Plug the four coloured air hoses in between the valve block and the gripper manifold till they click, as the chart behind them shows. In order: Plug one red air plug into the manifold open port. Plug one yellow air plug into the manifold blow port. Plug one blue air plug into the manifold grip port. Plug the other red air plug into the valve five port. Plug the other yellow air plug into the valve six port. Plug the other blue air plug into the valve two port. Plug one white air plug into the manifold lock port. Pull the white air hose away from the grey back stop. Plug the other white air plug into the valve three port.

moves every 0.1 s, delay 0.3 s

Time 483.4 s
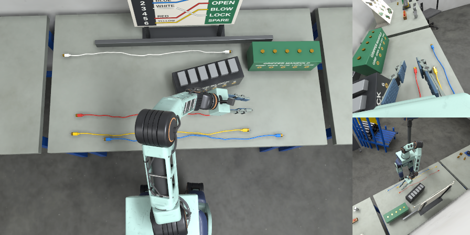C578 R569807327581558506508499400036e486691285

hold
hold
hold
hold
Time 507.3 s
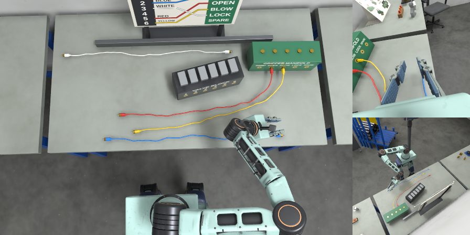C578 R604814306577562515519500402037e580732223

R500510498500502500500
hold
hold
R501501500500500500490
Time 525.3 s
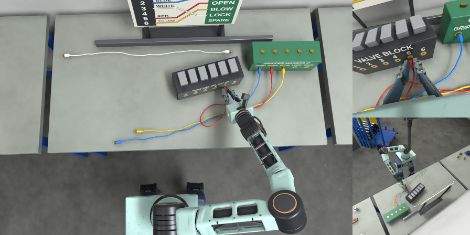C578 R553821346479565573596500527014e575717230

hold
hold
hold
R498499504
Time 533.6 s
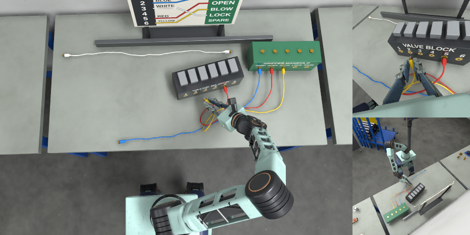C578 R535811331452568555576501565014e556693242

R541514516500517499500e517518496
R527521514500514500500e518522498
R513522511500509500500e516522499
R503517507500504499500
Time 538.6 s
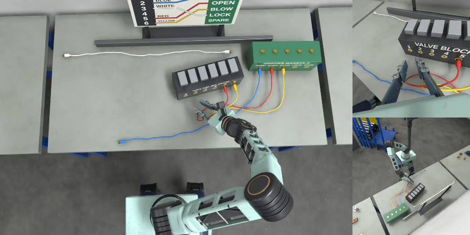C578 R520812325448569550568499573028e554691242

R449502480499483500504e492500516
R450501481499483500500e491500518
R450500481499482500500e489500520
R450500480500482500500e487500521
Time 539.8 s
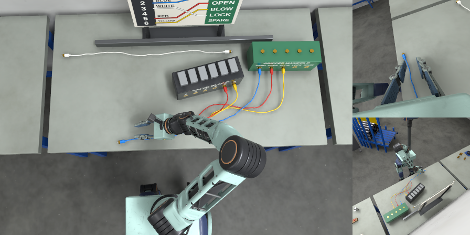C578 R456814299428569498498500600035e538691267

R495511498
R499505500500500500500
hold
hold
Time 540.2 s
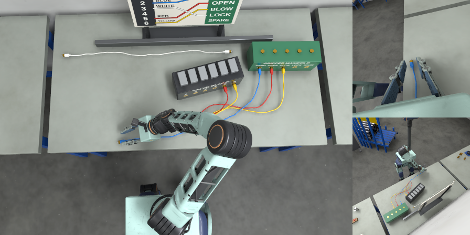C578 R443820294429570487482500598035e533697277

R497508498500500500492
R494516495500499500489
R493521495
R495522497
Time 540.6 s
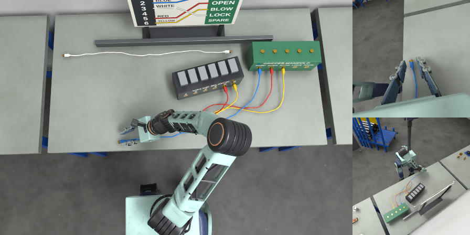C578 R443821294429570487482500598035e533698278

R497517498
R499510499
hold
R500501500
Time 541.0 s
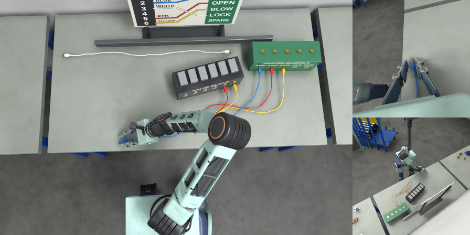C578 R441829292429569486481500598024e535707284

R500500500500500500476
hold
hold
hold
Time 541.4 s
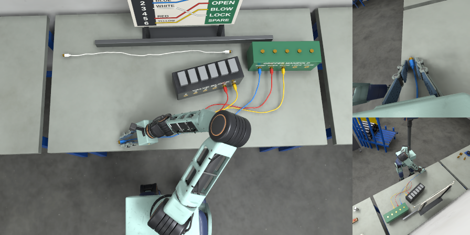C578 R440832292429569486481500598024e535710286

hold
hold
hold
hold
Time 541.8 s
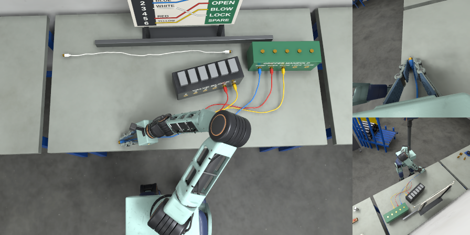C578 R440832292429569486481500598014e535710286

R502489502500501500500
R506478504500504500500
R516473508499510500500
R526473513499515501500
R532479516499517501500
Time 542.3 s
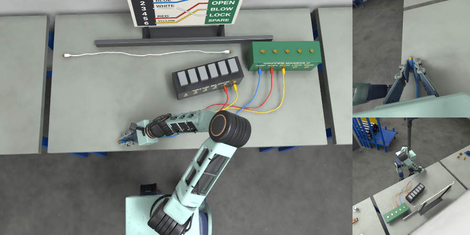C578 R441830292429569487481500598014e535708285

R533486517499518501500
R533492518500518501500e528499467
R535494518500518501500e528502467
R536496517500518501500
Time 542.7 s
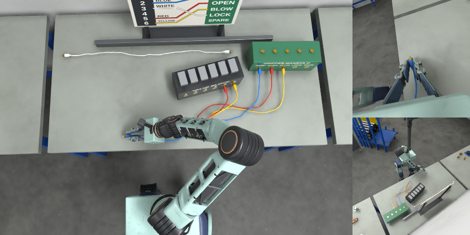C578 R450819297428570500501501600014e542698271

R535498517500518500500
R536499517500518500500
R537498517500518500500
R537499516501518500500
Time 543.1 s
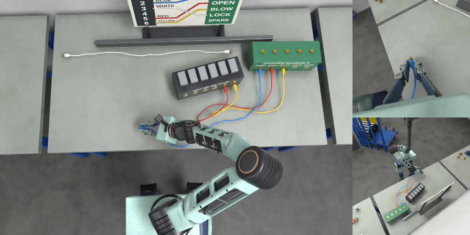C578 R465816305430569519527501596014e552697257

R537499516501519499500
R537499515501518500500
R537499515500518500500
R537500515500519500500
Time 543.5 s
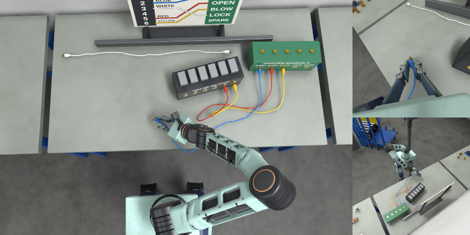C578 R481816312438569537552501585014e561700244

R536500514500519500500
R535499513501518500500
R535499513501518499500
R534501513500518499500
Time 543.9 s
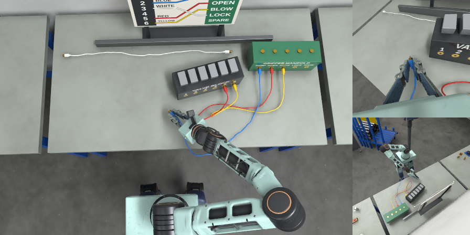C578 R496816319450569553573501568014e570708230

R533503513500518500500
R529507514501517500500
R523511514501514500500
R513514511500509500500
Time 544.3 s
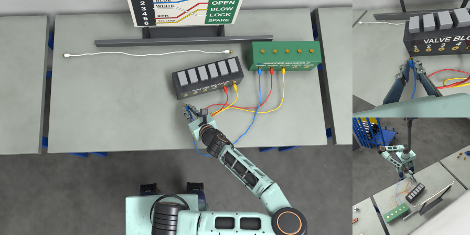C578 R511815325467569564589500546014e578723217

R504513508
R500508504500502499500
hold
R500500500500500500500
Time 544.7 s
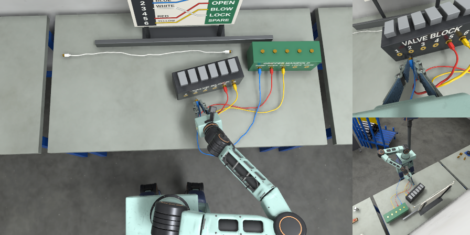C578 R521820331480568570596501527014e582739214

hold
hold
R499500504
R499499508
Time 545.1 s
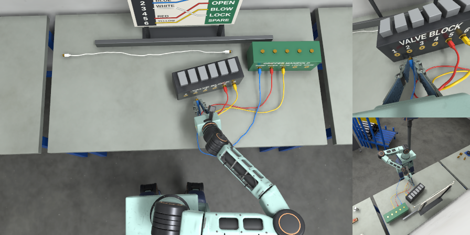C578 R521821332482568571597500525014e582743216

R499499509
R499500507
R498500507
R498500508
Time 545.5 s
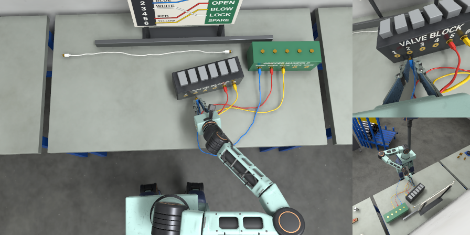C578 R521821334481569570597500526014e582742218

R498499509
R497498509e500505508
R497498511e501507507
R497498512e500507508
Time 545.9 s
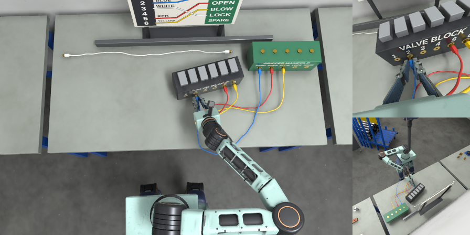C578 R521821337482569570597500525014e582743221

R497498511e500507506
Re501505502
hold
hold
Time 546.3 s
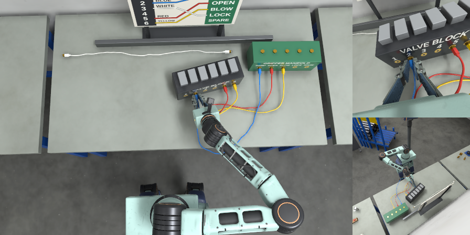C578 R520821339482570569597500526014e582742224

R499500504
R499500501
R500501499
R500500498
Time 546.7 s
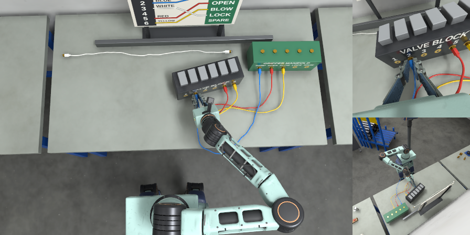C578 R520821339482570569597500525014e582742225

R500500498
hold
R500500498
hold
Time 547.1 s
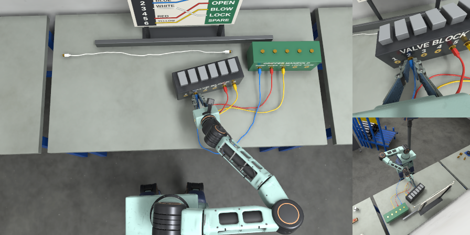C578 R520821339481568570597500526014e582744223

R500500500500500500500
hold
hold
hold
R500500499500500500511
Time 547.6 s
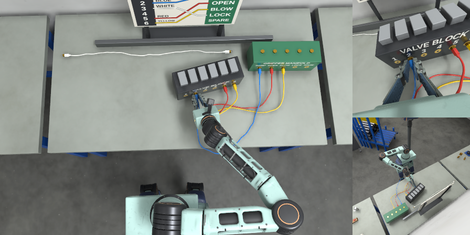C578 R520821339481568571597500526014e582744223

hold
hold
hold
R500499500500500500493
R501493497
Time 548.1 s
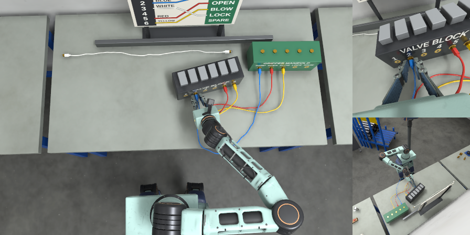C578 R520821338481568571597500526025e582744223

R502485492500500500503
R502474490
R503463490500500500514e491457485
R502458492e487451485
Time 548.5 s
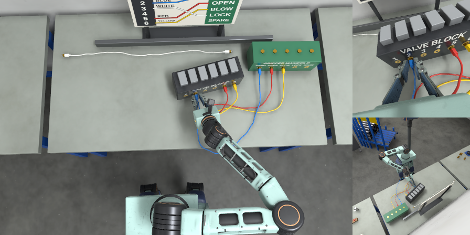C578 R520819338481568571597500526018e582742222

R502457494500500500503
R501460495
R501464496
R501471497e477462489
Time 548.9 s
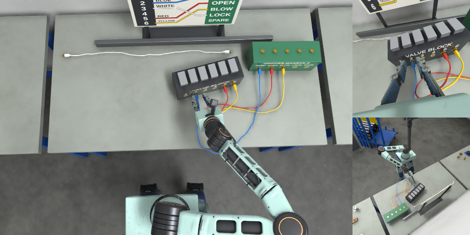C578 R521803333482568571597500526034e579726216

R501478499e482474491
R501487500e489485495
Re496495498
R500500500
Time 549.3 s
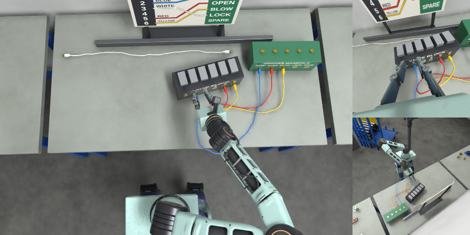C578 R522790331482569570597500525035e568704211

hold
hold
hold
hold
R500501499
